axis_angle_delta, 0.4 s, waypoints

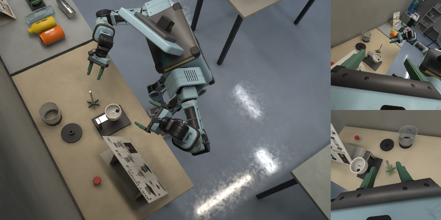R 513 16 266, 49 53 -69, 72 -70 -3, 56. L 335 415 507, 49 -75 -45, -75 -63 22, 110. Base. Camera 535 962 1836, -20 -37 -91, -95 30 9

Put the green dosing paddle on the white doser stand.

right position: 1.9 3.4 -6.8; rotation: -0.17 0.09 -0.98 15.8
left position: 0.0 0.0 0.0; rotation: -0.73 -0.61 -0.32 0.1
